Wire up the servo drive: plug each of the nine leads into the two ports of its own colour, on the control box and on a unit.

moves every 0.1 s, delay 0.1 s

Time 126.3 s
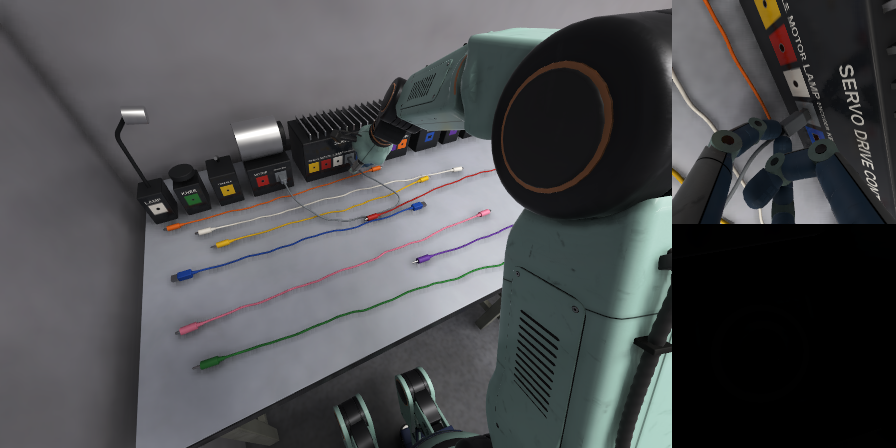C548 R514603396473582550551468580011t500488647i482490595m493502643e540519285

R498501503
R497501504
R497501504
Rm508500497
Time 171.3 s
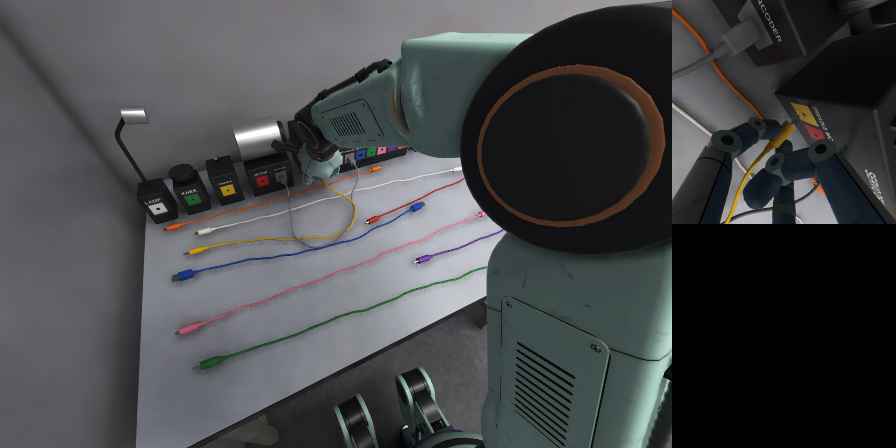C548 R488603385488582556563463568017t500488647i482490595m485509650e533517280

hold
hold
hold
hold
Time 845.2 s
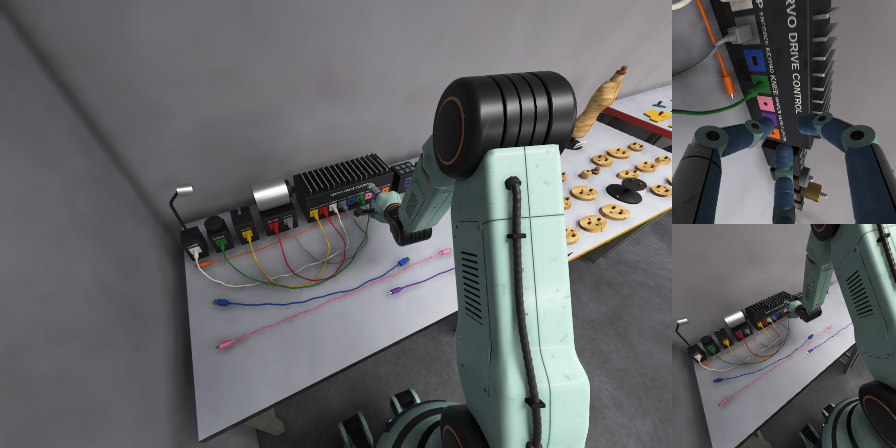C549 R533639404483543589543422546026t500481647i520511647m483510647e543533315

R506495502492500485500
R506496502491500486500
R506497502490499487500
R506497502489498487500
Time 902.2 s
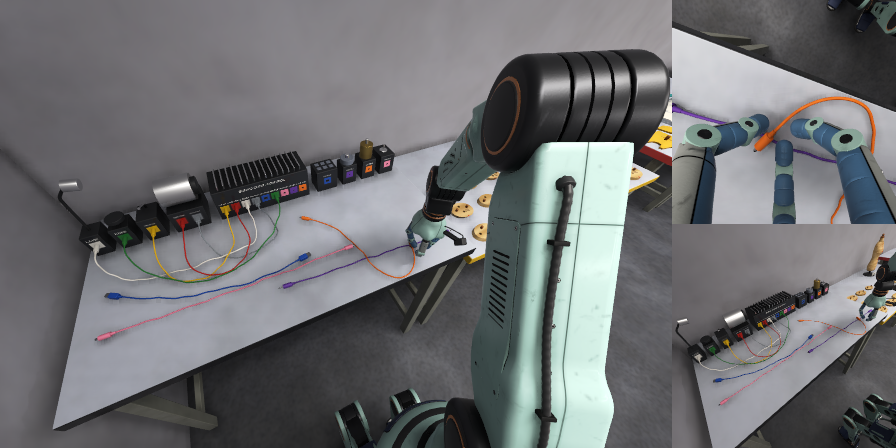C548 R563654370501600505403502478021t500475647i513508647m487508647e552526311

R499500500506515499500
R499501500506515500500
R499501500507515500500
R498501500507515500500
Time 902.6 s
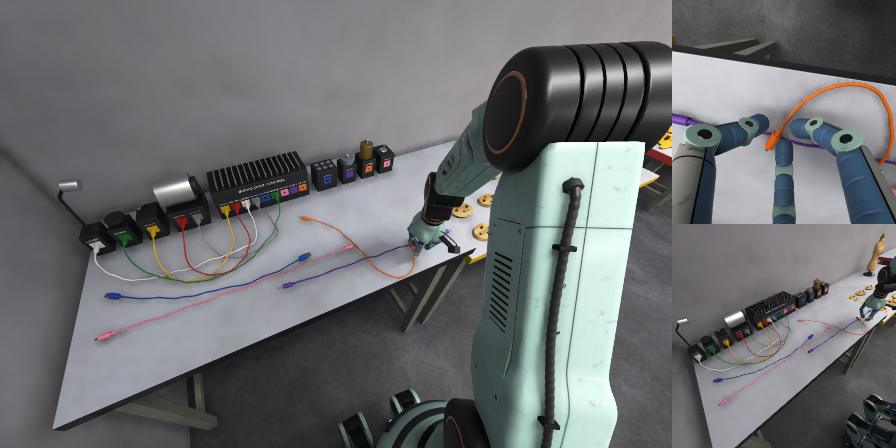C548 R563655370504599513400504500021t500475647i513508647m487508647e551524309

R498500500507515501500
R500500500507514502500
R500501501507514502500
R499501501507515503500
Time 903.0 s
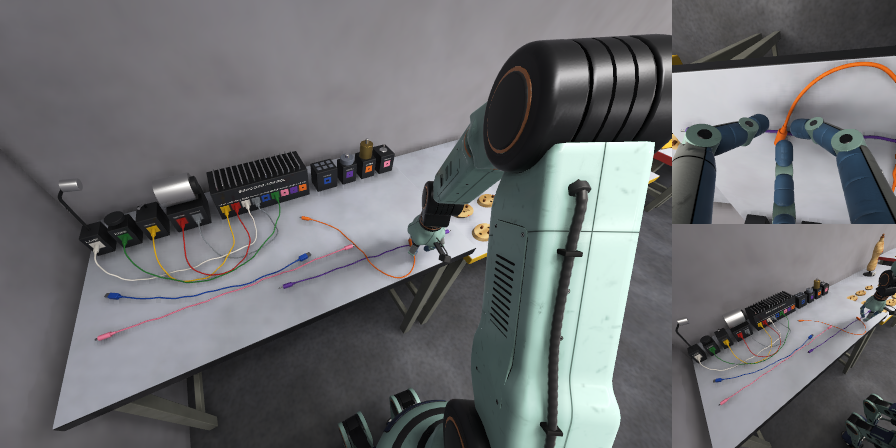C548 R562655370507597523403501523021t500475647i513508647m487508647e550523307

R498500501507514503500
R499500500507514504500
R499501501507514504500
R499501501507514504500
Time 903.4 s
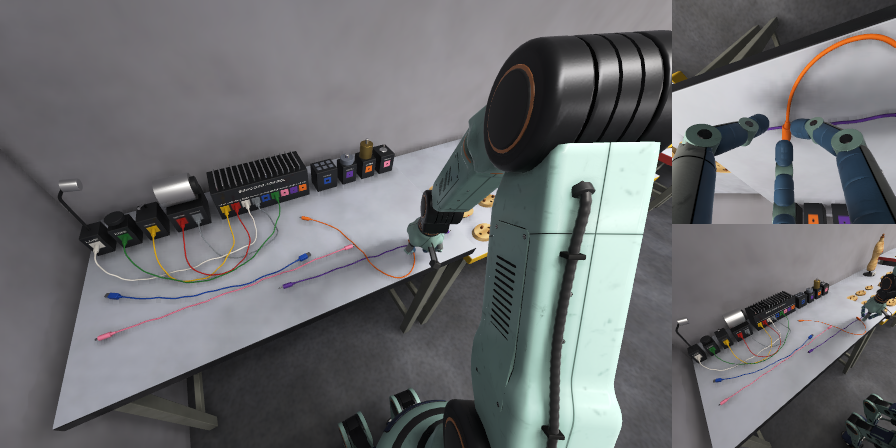C548 R562655371508595531410493544021t500475647i513508647m487508647e549522306

R499501501507514505500
R500501500507514505500
R499501501507514506500
R498501501507514507500
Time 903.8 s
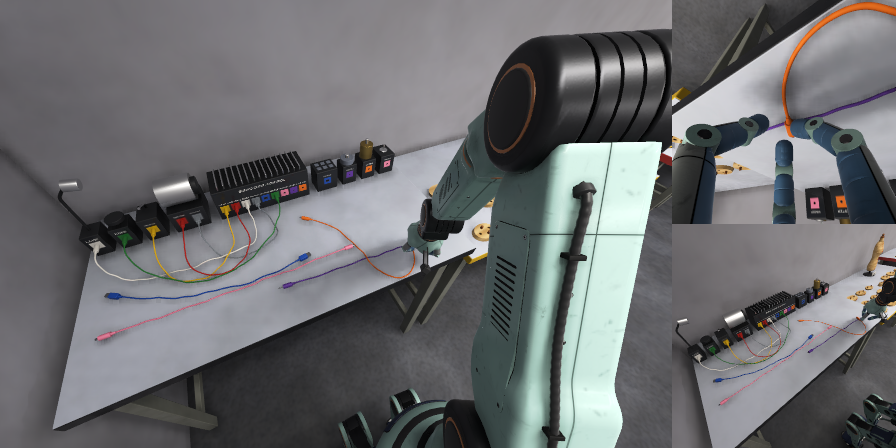C548 R562655372509592539423481560021t500475647i513508647m487508647e549522306

R498501501507513507500
R499500501507513507500
R500500501507513508500
R500501500507512508500
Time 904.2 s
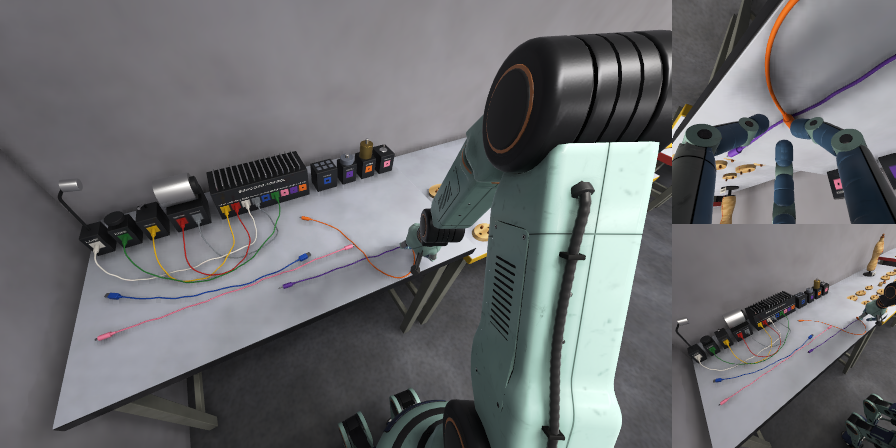C548 R561655372508588547439467572021t500475647i513508647m487508647e549522306

R500501500506512508500
R499500501506513509500
R499501500506512509500
R499501500507512509500
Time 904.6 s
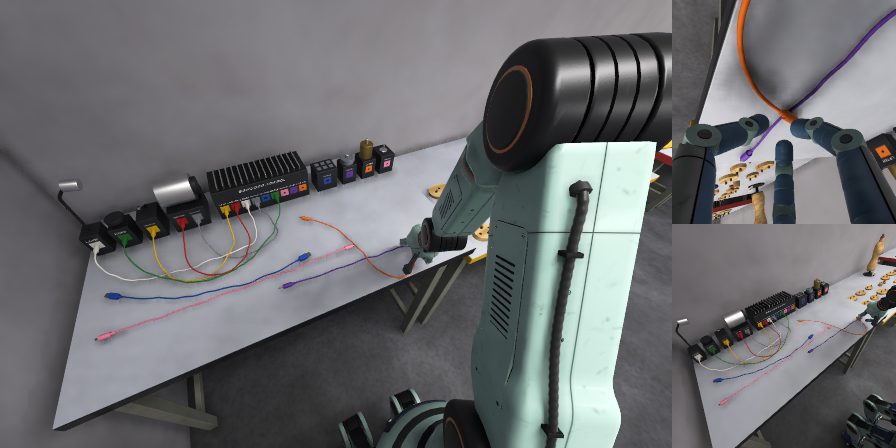C548 R561655373507584554459453578021t500475647i513508647m487508647e549522307

R500501501507512509500
R500501500506512510500
R500501501506512510500
R500501501506511510500
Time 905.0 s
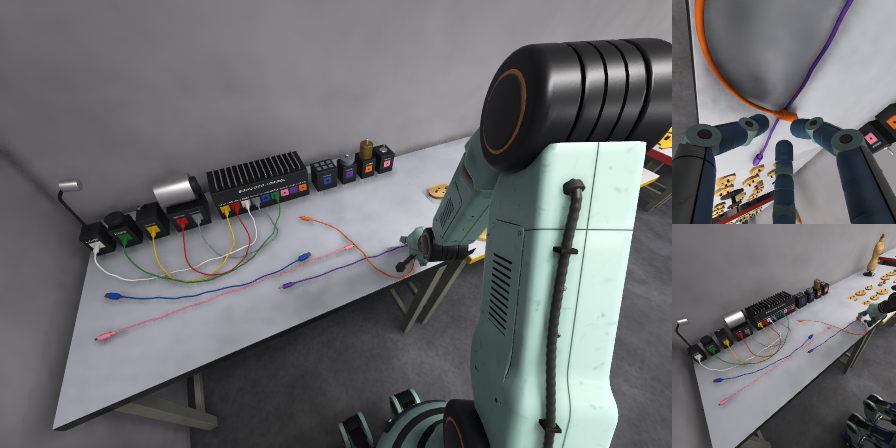C548 R561656373506579561482441579021t500475647i513508647m487508647e550524309

R500502501505511511500
R500502501505511511500
R500502500505511511500
R500501500505510512500
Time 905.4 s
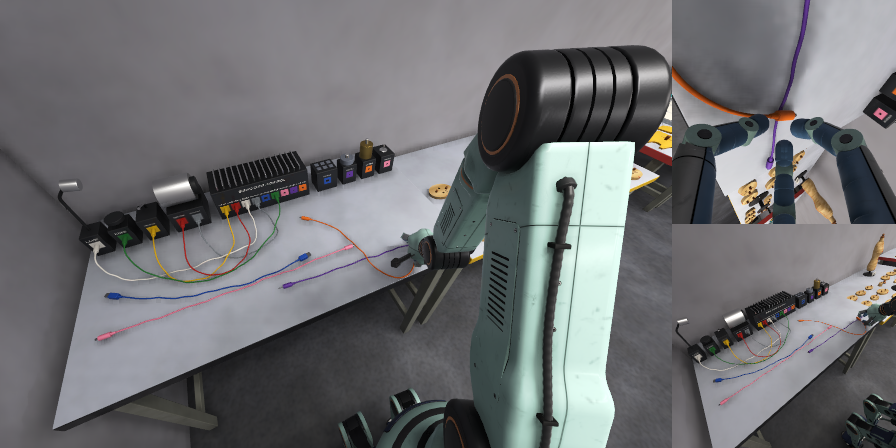C548 R561656374504575566506434575021t500475647i513508647m487508647e550525311

R500501500506510512500
R500502500505510512500
R501502501505510512500
R501502501505510512500
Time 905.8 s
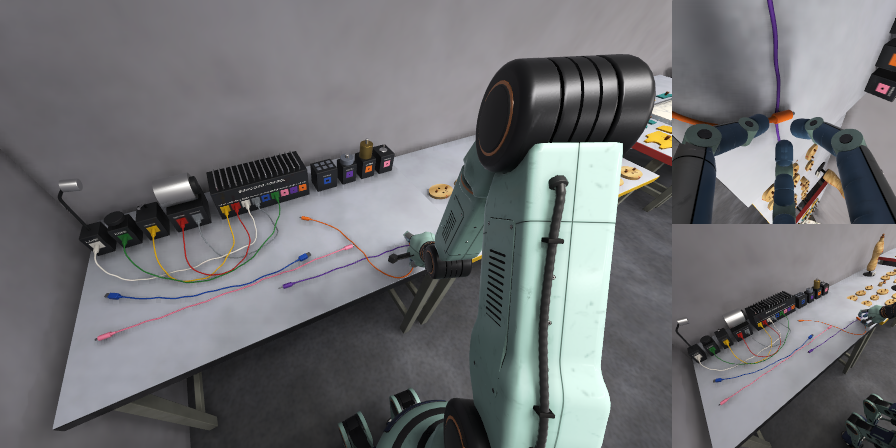C548 R561657374502570571529432567021t500475647i513508647m487508647e552528313

R501502501505509512500
R500502501504509512500
R500502500504509513500
R500502500504509513500
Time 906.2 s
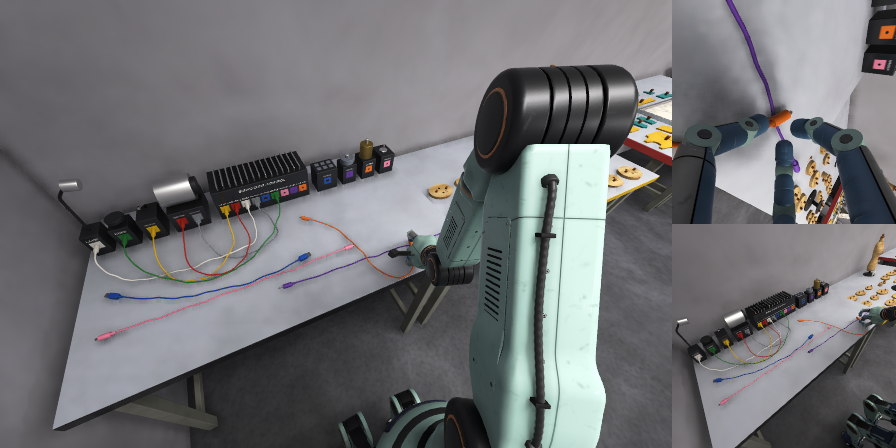C548 R561657375500565576551435556021t500475647i513508647m487508647e553530316

R500503500504509513500
R500503501504509513500
R501503501504508514500
R501503500504508513500
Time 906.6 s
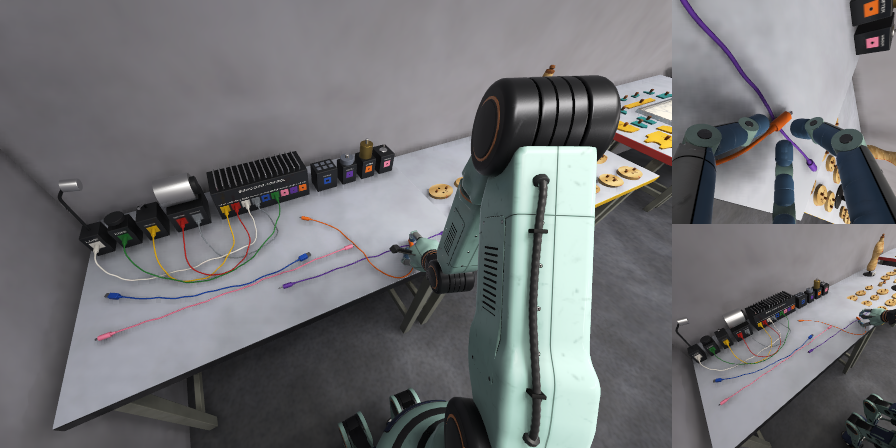C548 R561658375498561579571444544021t500475647i513508647m487508647e555534320

R501504499503507511500
R501505500502505509500
R501504500501503506500
R500502500501502503500
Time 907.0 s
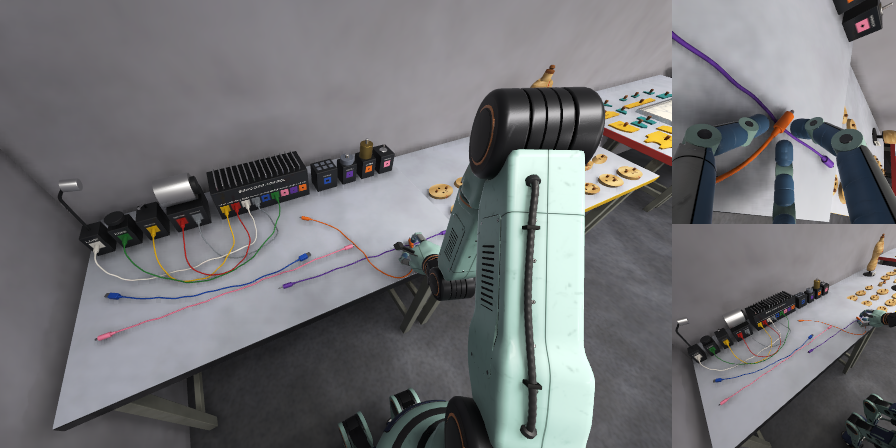C548 R561660375496557582583456534021t500475647i513508647m487508647e557538323

hold
hold
hold
Rt500511500i504501499m501499499
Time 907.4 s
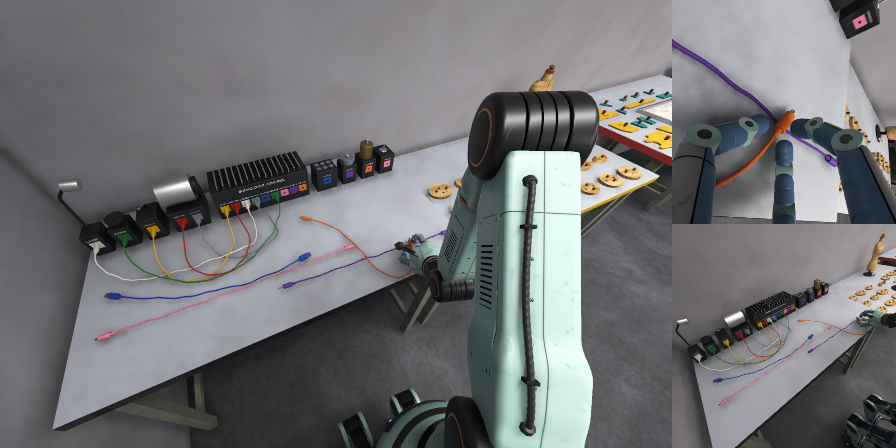C548 R561660375496556583585458532021t500475647i513508647m487508647e557539324

hold
Ri503501500m501499500
hold
hold
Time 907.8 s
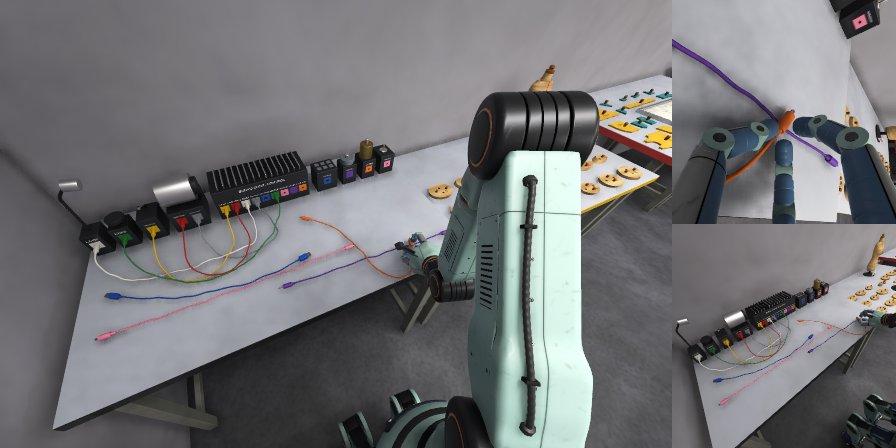C548 R561660375496556583585458532015t500486647i516509647m488507647e557539324

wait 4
R501503500
R502505500
R501505500
R500504500
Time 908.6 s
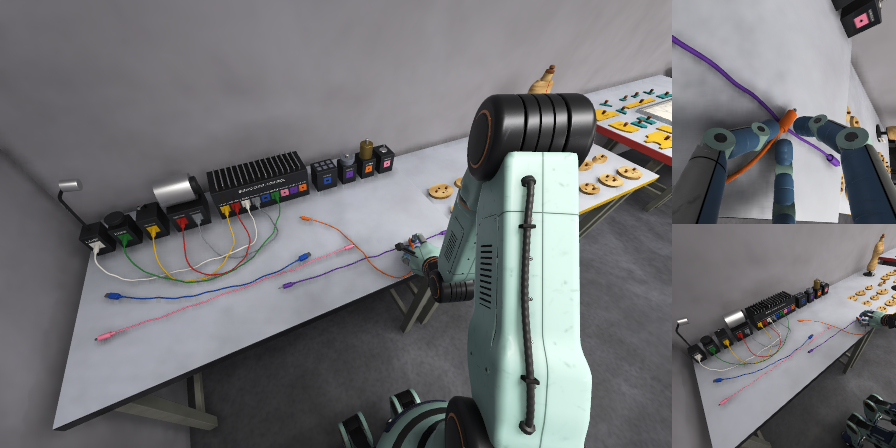C548 R562662375496556583585458532015t500486647i516509647m488507647e557540325

R500503500
R501502500
hold
R500501500
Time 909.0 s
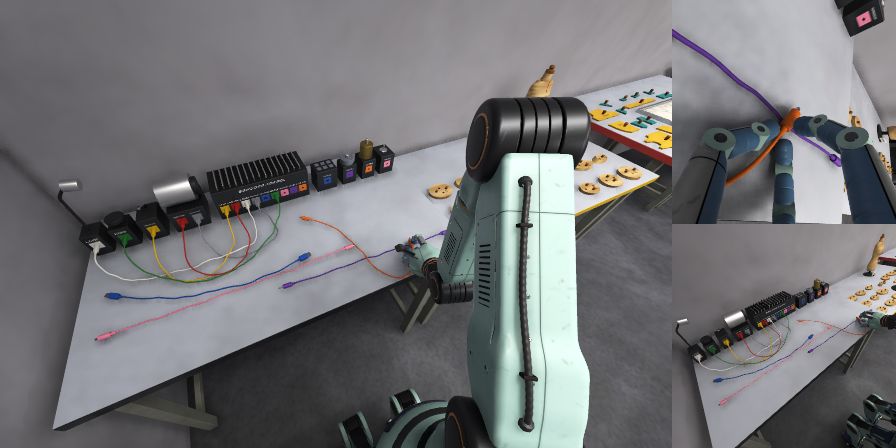C548 R562663375496556583585458532015t500486647i516509647m488507647e558541326

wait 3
R500501500
Rt500500501
hold
R500501500
Rt500497501m500499499
Rt500504501i492495500m505496499
Rt500508501i491495500m507495500
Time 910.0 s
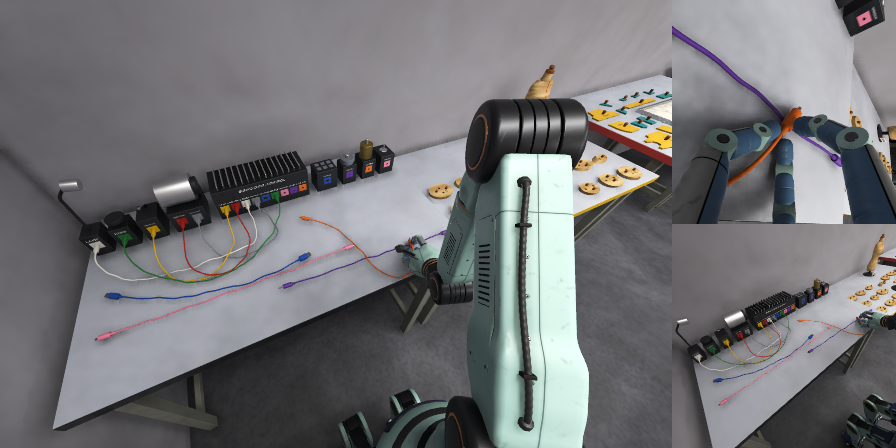C548 R562663375496556583585458532014t500488647i516509647m488507647e558542326

Rt500511499m505497500
Rt500511497m503498499
Rt500510495m503496497
Rt500503497m502496498
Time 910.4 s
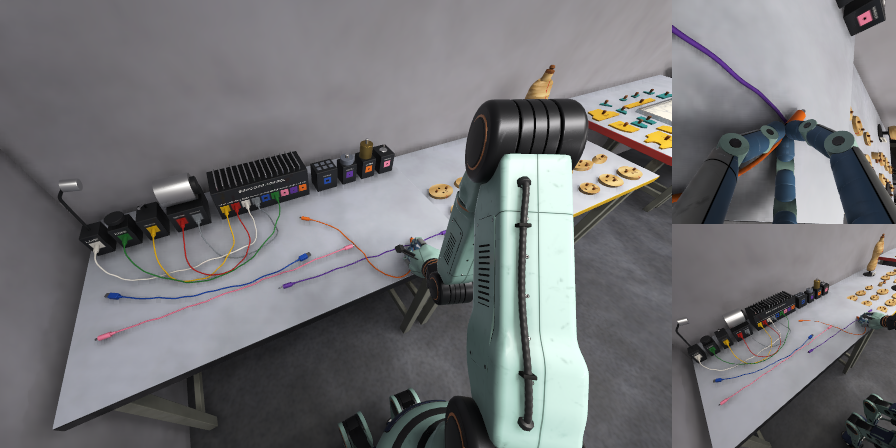C548 R562664375496556583585458532002t500494648i508505647m492507648e558542326

Rt500499498m501496499
hold
Rt500499499
Ri499499499
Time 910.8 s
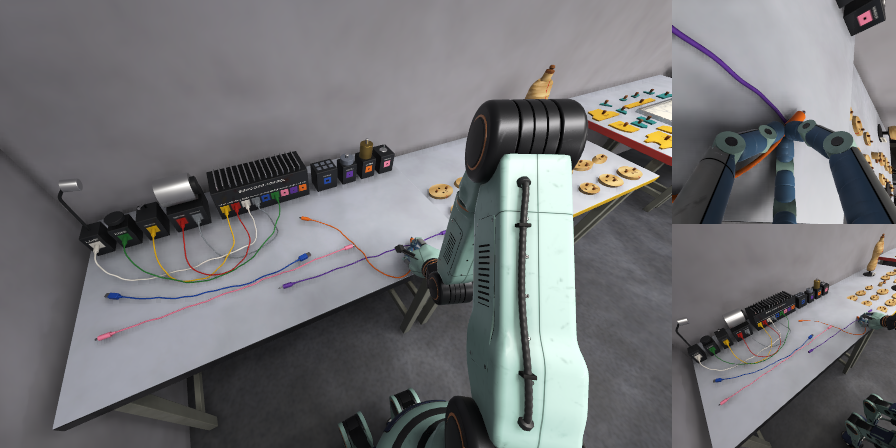C548 R562664375496556583585458532002t500492647i508504647m492506647e558542326

Rt500501499i498499499
Rt500503498
Rt500504498
Rt500506497i499500500
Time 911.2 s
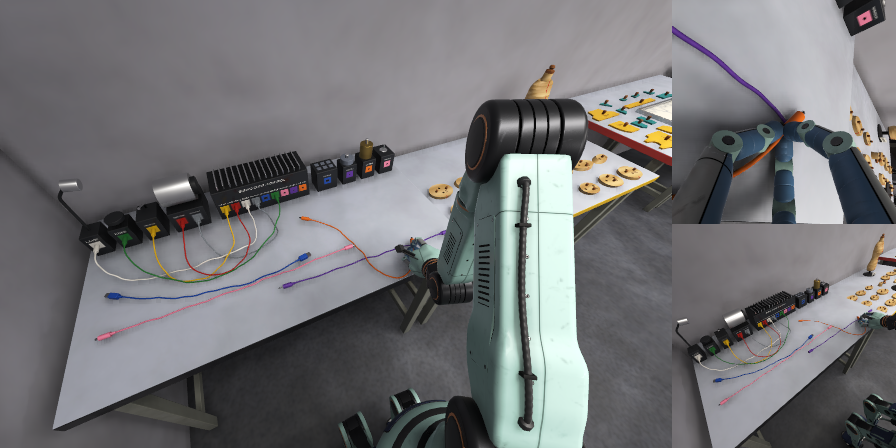C548 R562663375496556583585458532002t500490647i507504646m492505647e558542326

Rt500503499
Rt500502499
Rt500501499i499500500
hold
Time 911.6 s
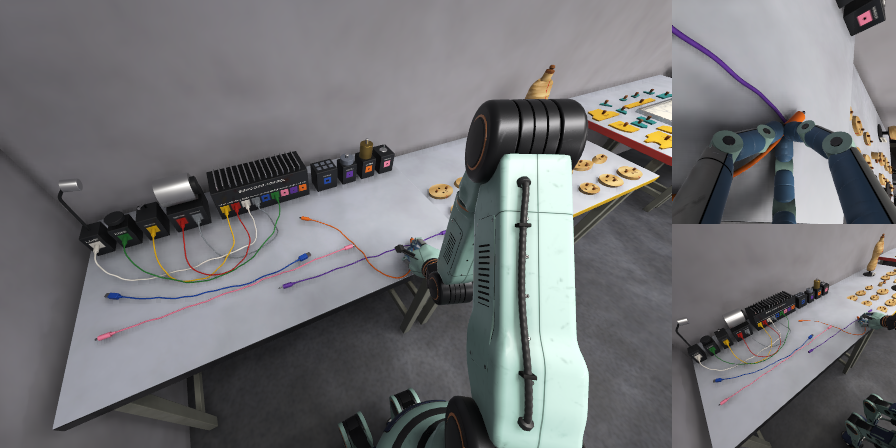C548 R562664375496556583585458532002t500491647i507504647m492505647e558542326

Rt500502499
R499498500t500504499
R499496500t500505498
R500495500t500503499i501500500
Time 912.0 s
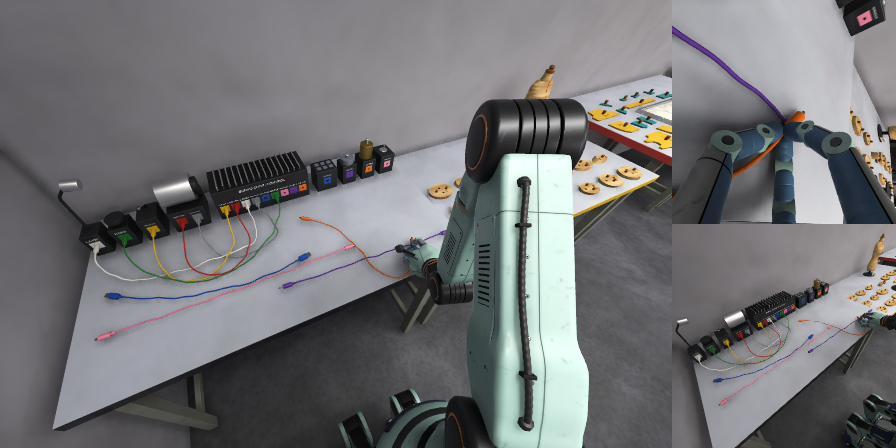C548 R562663375496556583585458532002t500491647i507504647m492505647e558541326

R500493500502500501500
R500490499505500501500t500503498
R501490499507500500500t500504498
R501492500506500500500t500502499
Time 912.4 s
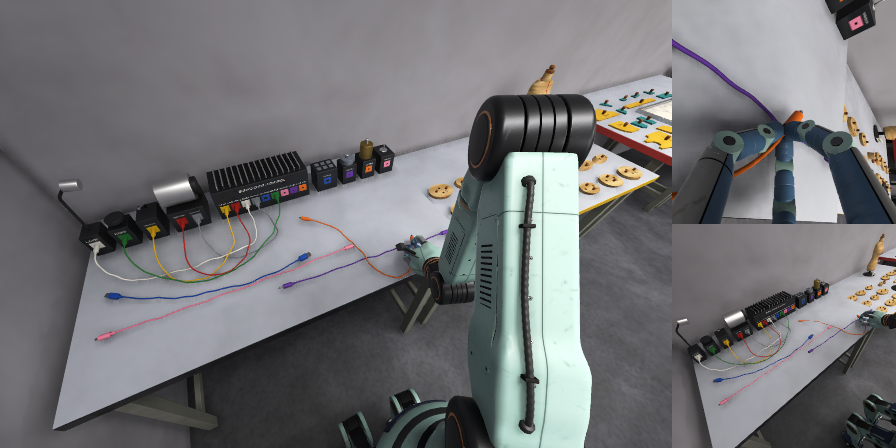C548 R562660375496553585585458531002t500491647i507504647m492505647e558540325

R500495501504500500500i499500500
R499498501t500503499
R499499500501500500500t500502499
Rt500501499
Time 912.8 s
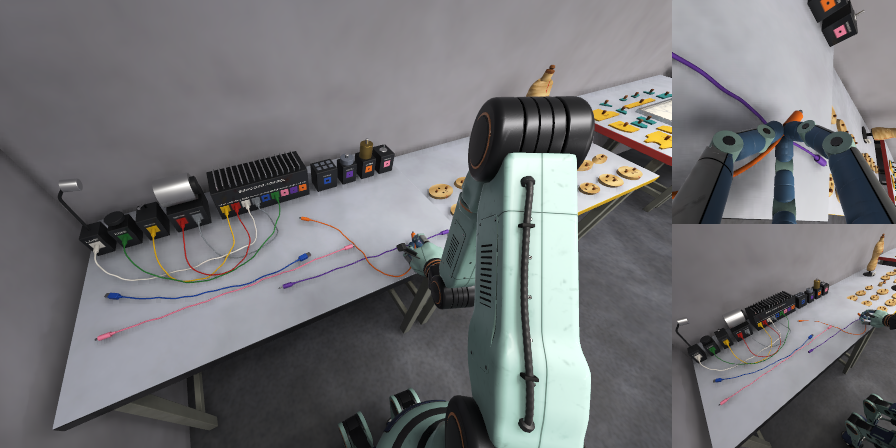C548 R562657375496548588585456528002t500491647i507504647m492505647e558541325

hold
hold
hold
R500499503500499500500
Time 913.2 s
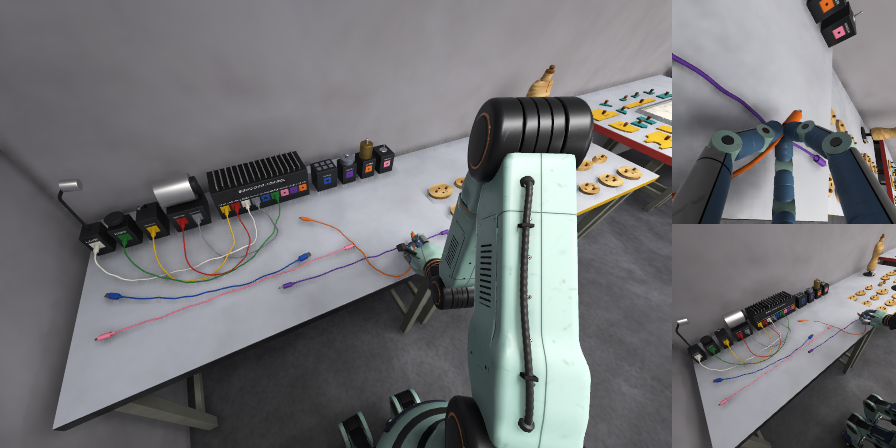C548 R562657375496547588585456528003t500490647i507504647m491505647e558541325

R499498506
R498496510501498500500
R497495514501497500500
R496494518500496499500
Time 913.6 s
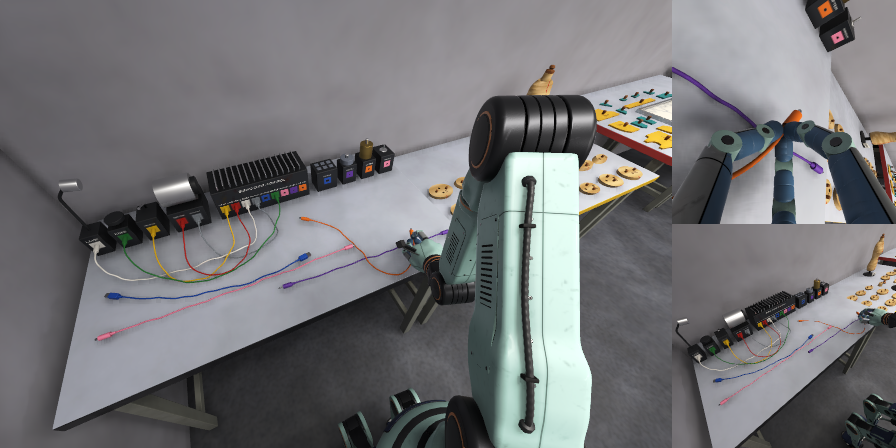C548 R561656378494547588585456529003t500490647i507504647m491505647e558540325

R495494520500495499500
R495493522501494500500
R495493524501494500500
R494495523500495499500
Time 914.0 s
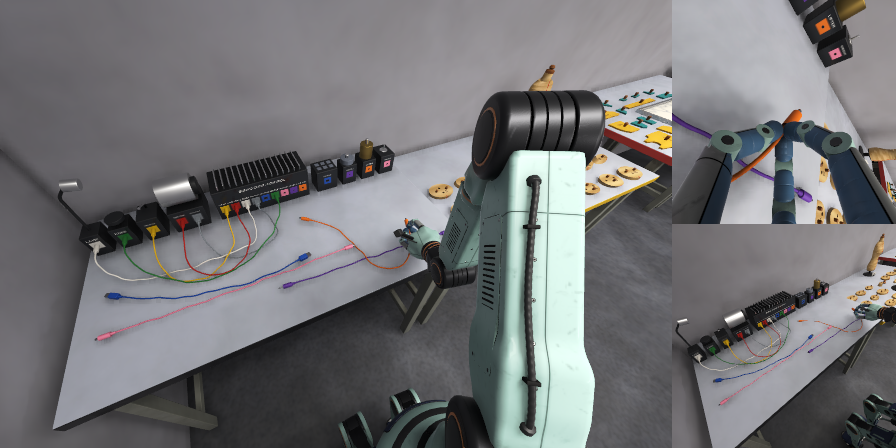C548 R559653388487546588582455535003t500490647i507504647m491505647e558538324

R493497523500495499500
R494498524500496500500
R495498524500496500500
R495497523501495500500
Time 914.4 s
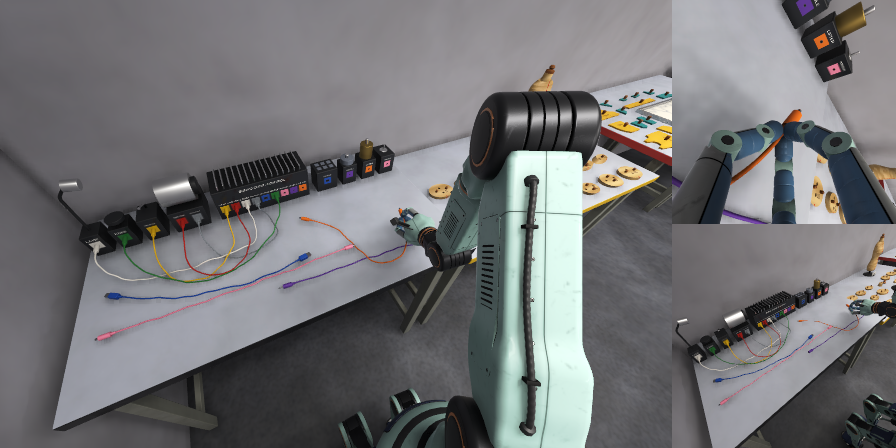C548 R556652398482546587579454541003t500490647i507504647m491505647e557539324

R495497522501495500500
R495498522500496499500
R495499523500496499500
R495500523501496500500
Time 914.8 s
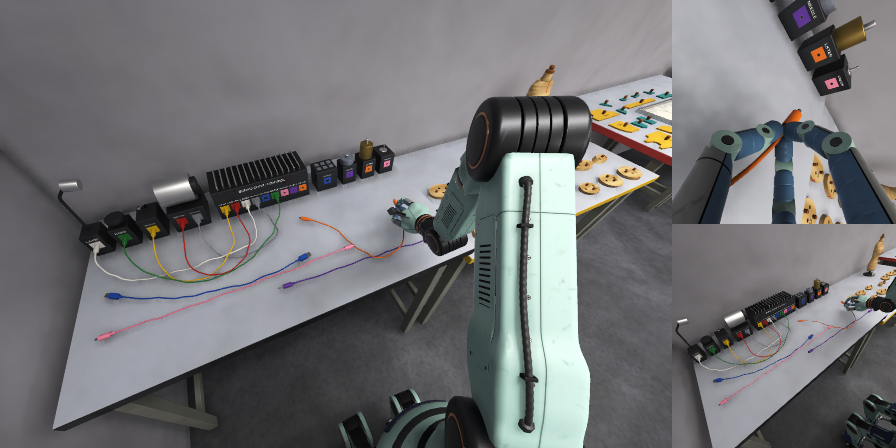C548 R553651408476546586575453546003t500490647i507504647m491505647e557541325

R495500524501496500500
R494499524500495500500
R494499523500495499500
R495499523501496499500
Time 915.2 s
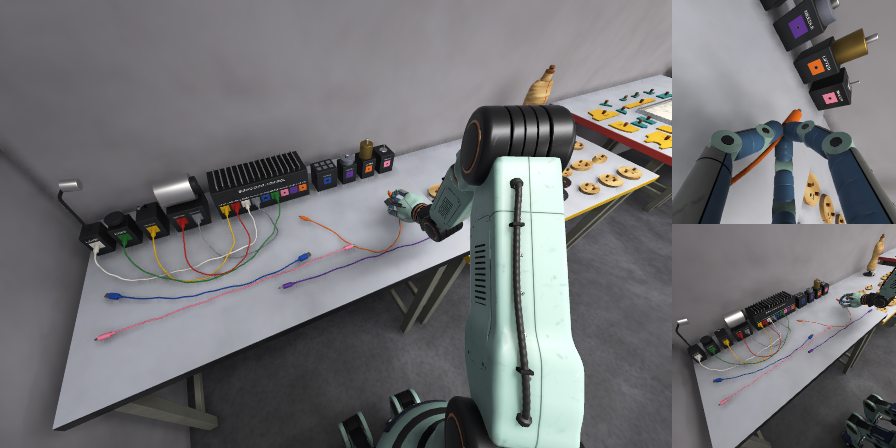C548 R550651419470545584572453551003t500490647i507504647m491505647e557544328

R495499524501496500500
R495500524500496500500
R495501524500496500500
R495501525501496499500
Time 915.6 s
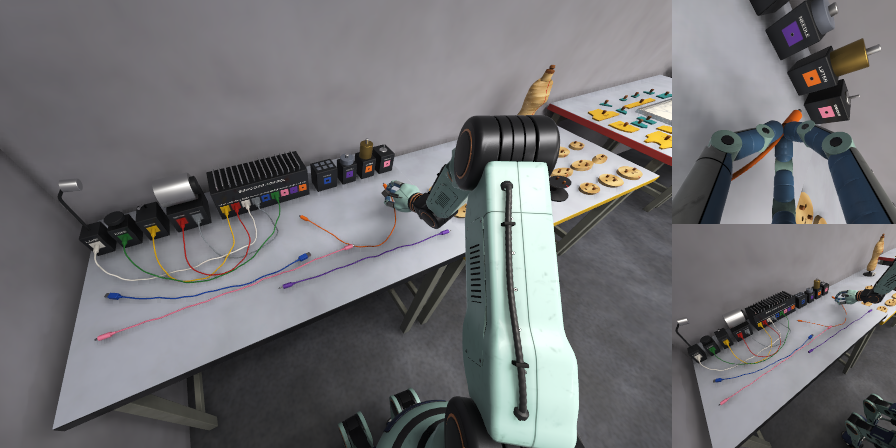C548 R548651429465545582568452555003t500490647i507504647m491505647e558549331

R495501525501496499500
R495501524500496500500
R494503524500496500500
R494504523501496500500
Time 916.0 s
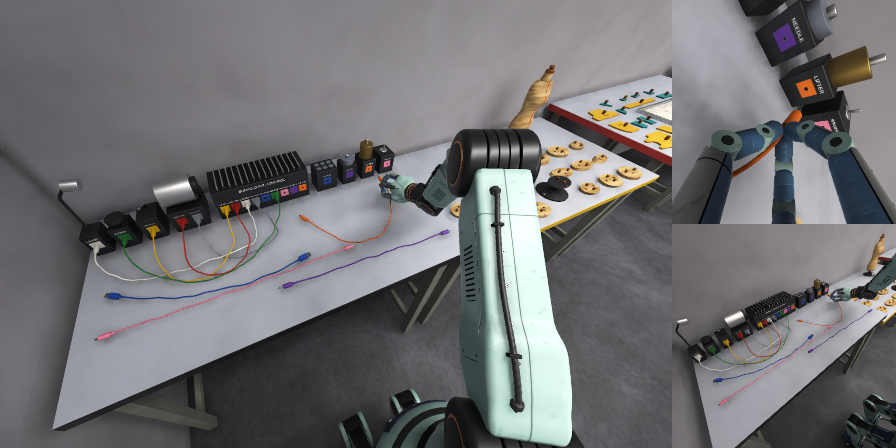C548 R546651440461545580564451559003t500490647i507504647m491505647e558556335

R494503522501496500500
R493505521501497500500
R492507519500498500500
R493506516
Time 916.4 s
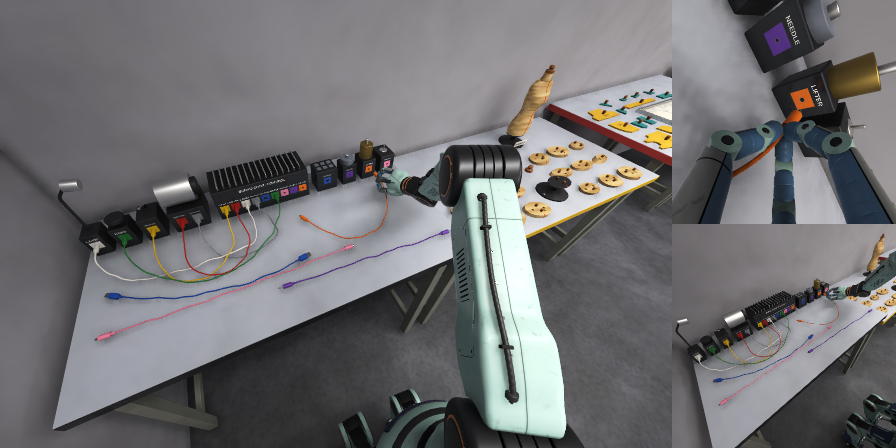C548 R542654450456544578561450562003t500490647i507504647m491505647e558565339

R496503513
R498501509
R498501505
hold
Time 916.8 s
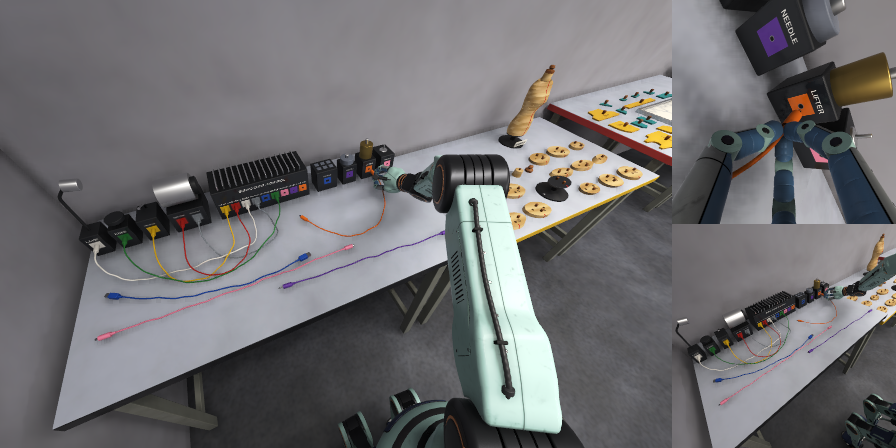C548 R540655455456544578561451562003t500490647i507504647m491505647e558570341

hold
R500500501
hold
R500500500
hold
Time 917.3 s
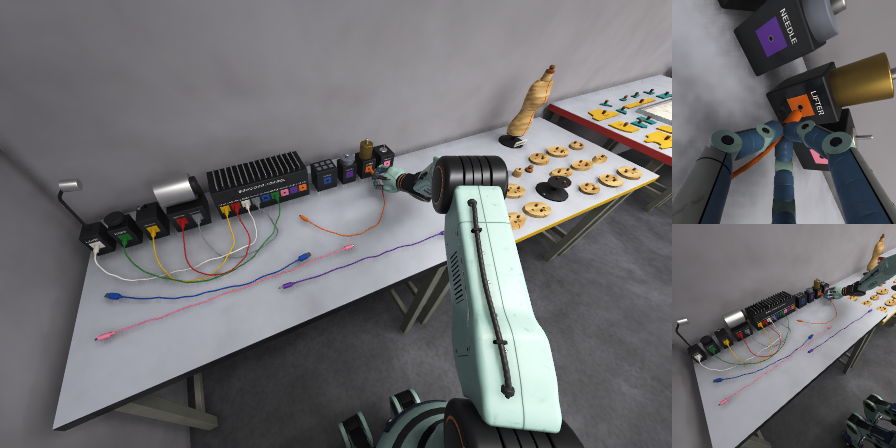C548 R540655456456544578561451562003t500490647i507504647m491505647e557571341

R499500501
R498502503
R497502504
R498501504
hold
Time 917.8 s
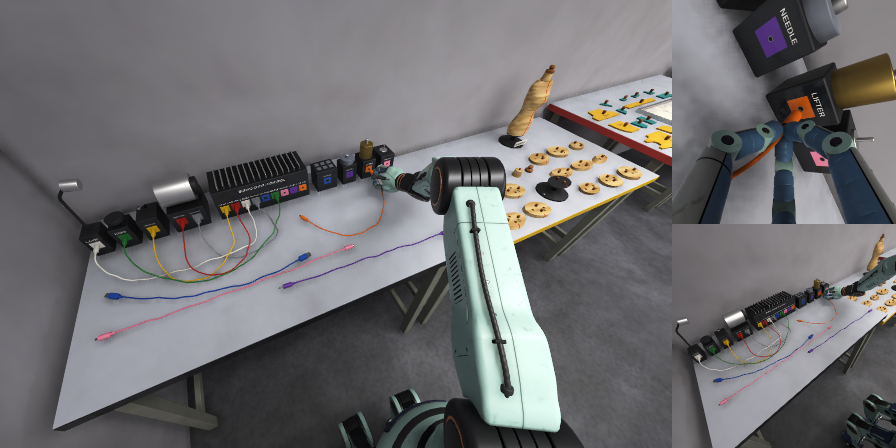C548 R539656457456544578561451562003t500490647i507504647m491505647e557572341

hold
R499500500m503498499
Rm505498498
Rm506497497
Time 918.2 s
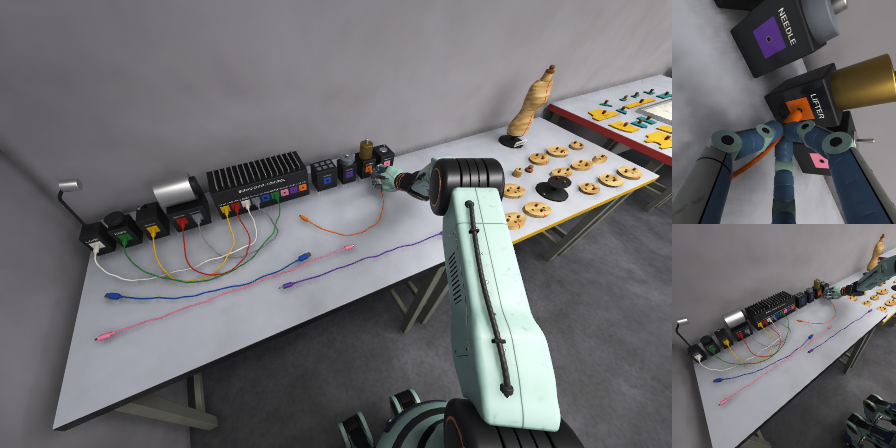C548 R539656457456544578561451562003t500490647i507504647m491505647e557573342

Rt500503499m507497497
R500501501t500505499m508497496
Rt500507498m509497495
R499501502t500508497
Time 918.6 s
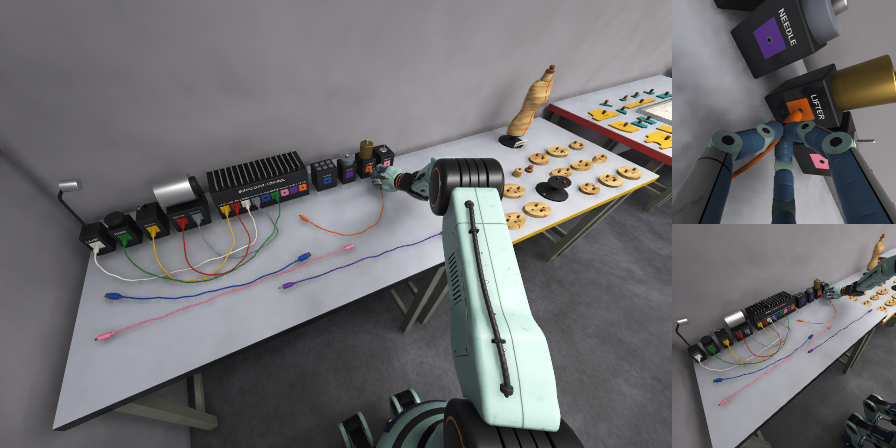C548 R539656457456544578561451562002t500491647i507504647m492504647e557573342

Rt500508496m510495494
R498500502i500499499m510493493
R498499502t500506495i501498499m510492493
R498499502t500505495i501497498m510490493
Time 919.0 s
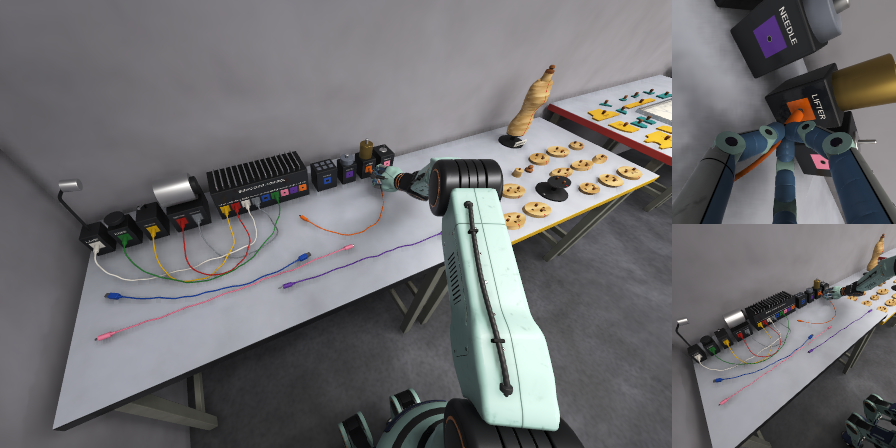C548 R539656458456544578561451562000t500493647i507505647m493506647e557573342

R499499502
hold
Rt500502501i499502502m500500501
Rt500503502i499502502m500501502
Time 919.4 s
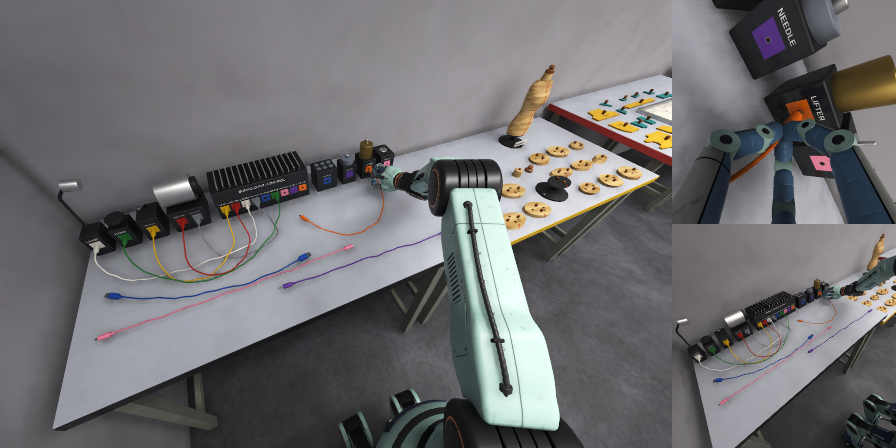C548 R539656458456544578561451562001t500491646i508502645m493503646e557574342

R499499501501500500500t500504502i499501501m501502502
Rt500506500m503500500
R498499502501501500500t500506498m505498498
R499499502502501501500t500506495m506496495
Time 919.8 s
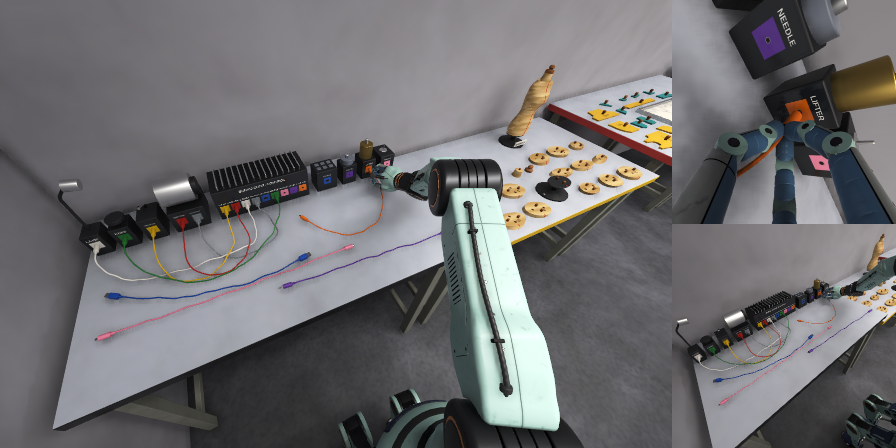C548 R539656458456544578561450562002t500492649i507504647m491506649e556573342

R499500502502501501500t500502496m505495495
Rt500500498m505494495
R499501502501501501500t500500499m506493494
R499501501502501501500m507493494
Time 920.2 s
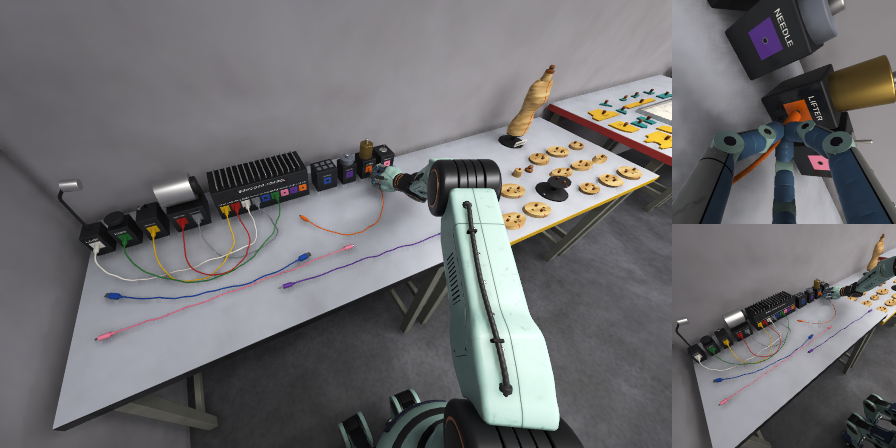C548 R539656458457542580562450560001t500491647i507504646m492505647e556574342

Ri500501501m509493494
R499501501501501501500i500502501m507495497
R499500501501501501500i500503501m503499499
R499499501501501501500i500504502m503500500
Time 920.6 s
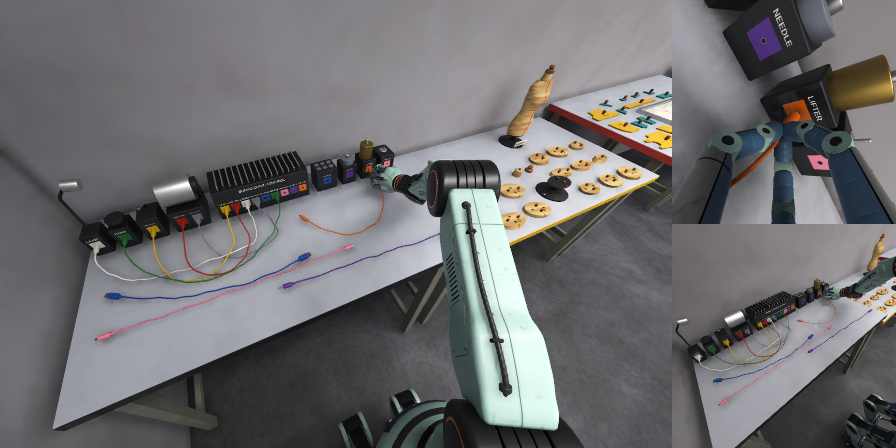C548 R538656458458540581564449558001t500491647i507503646m492504646e556574342

R500498502502501500500i501505502m504500500
R500499502502501500500m505500499
R501500501501501501500t500503499i500500499m506500498
R501500502501501501500t500504499i500497499m506499498
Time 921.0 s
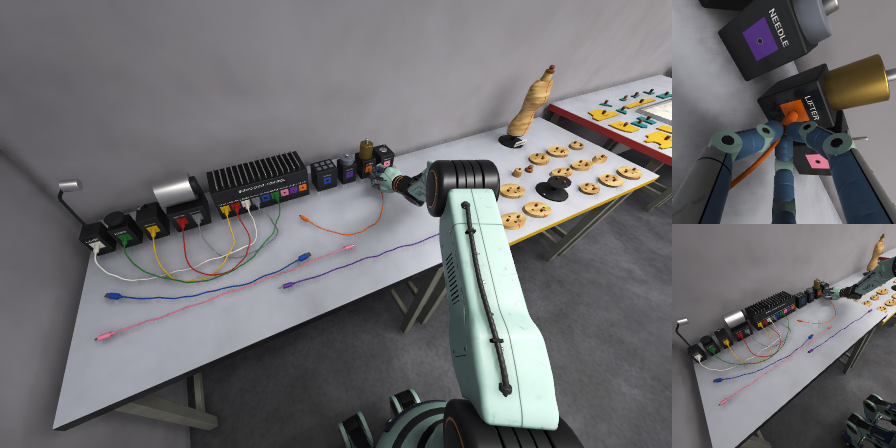C548 R539655458459538583565448556004t500490647i507507648m492505647e556574342

R501500503501501501500t500506498m507498497
R500501502501501501500t500506498m507496496
R499501502502501501500t500506497i499499499m507495495
R498500502502501501500m507493494
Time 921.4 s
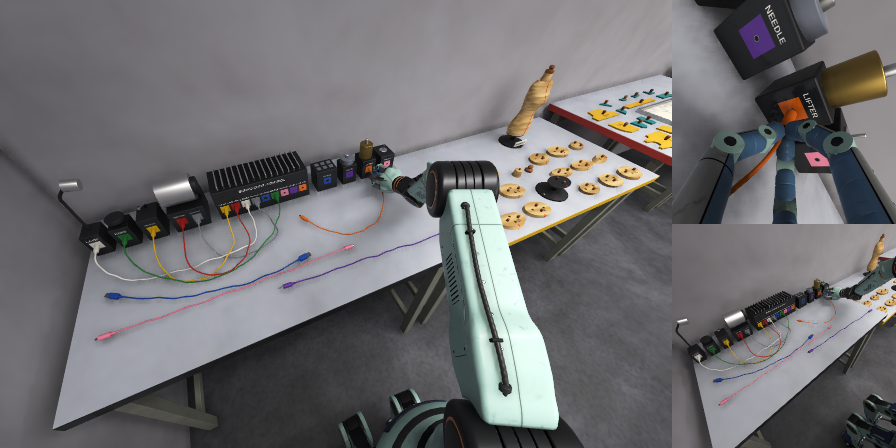C548 R539655459459536584566449555002t500492647i508505647m493506647e556575342

hold
R498500501501501500500
R498500501502502501500
R498499501
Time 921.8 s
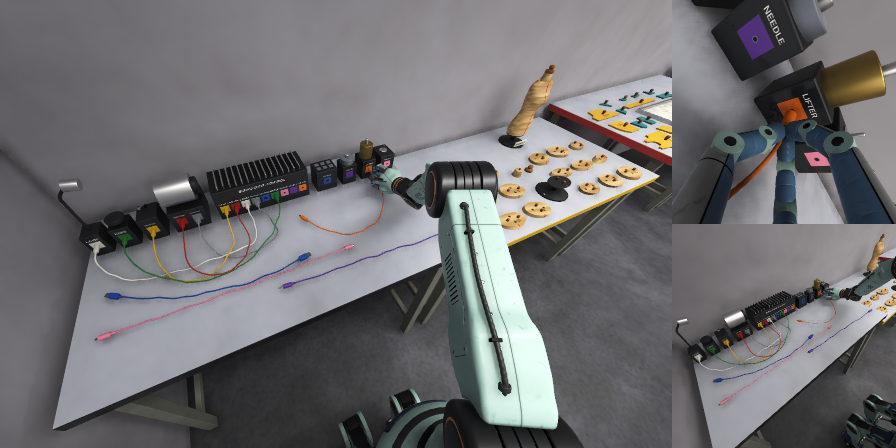C548 R539655459460534585567448553001t500493646i508505647m493506647e555575342

hold
hold
hold
hold
R499500501502500501500
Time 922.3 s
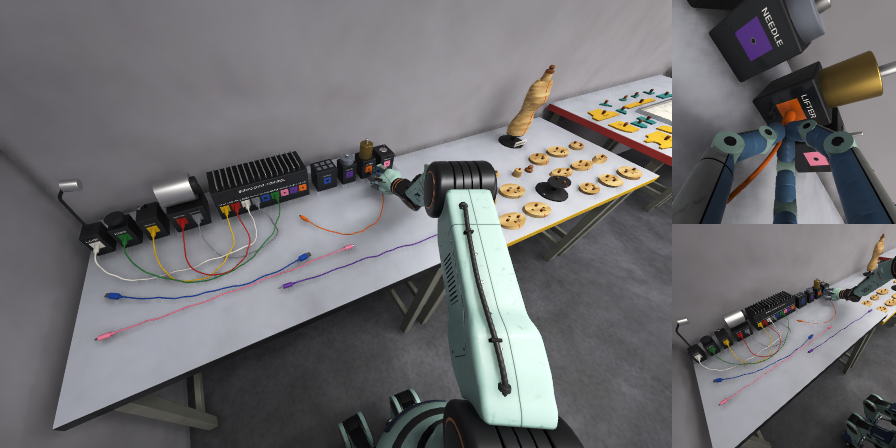C548 R539655459461533586569448551001t500493646i508505647m493506647e555575342

R499501501
R499502502502500501500
R498502502503500501500
R498502502503500501500
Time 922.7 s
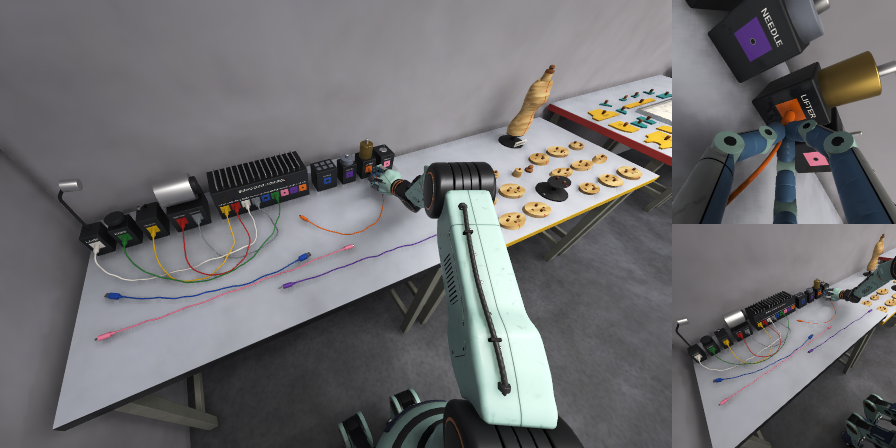C548 R539655459461531587569448550001t500493646i508505647m493506646e555576343

R498502502502500501500
R498501503502500501500
R498501503503500502500
R497501502
